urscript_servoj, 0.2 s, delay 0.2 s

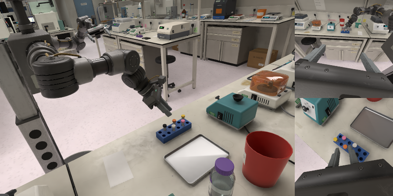R joints 59 95 -63 112 -64 -30 -37, 428 -676 99, 46 -40 -79, -66 -75 -1, 27. L joints 70 36 -35 122 -63 16 -99, 454 47 328, 0 -94 -34, -98 6 -17, 110. Torso joints 755. Camera 48 -1164 512, 44 76 -48, 83 -55 -10
servoj([1.0218, 1.6583, -1.0932, 1.9514, -1.1091, -0.5308, -0.6405]) # right
rq_move(193) # right
servoj([1.2251, 0.6345, -0.6140, 2.1245, -1.1041, 0.2860, -1.7316]) # left
rq_move(0) # left
set_torso([0.755])

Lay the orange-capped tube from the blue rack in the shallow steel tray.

servoj([1.0185, 1.6336, -1.0891, 1.9360, -1.1392, -0.5599, -0.6104]) # right
servoj([1.2248, 0.6338, -0.6148, 2.1219, -1.1041, 0.2871, -1.7338]) # left
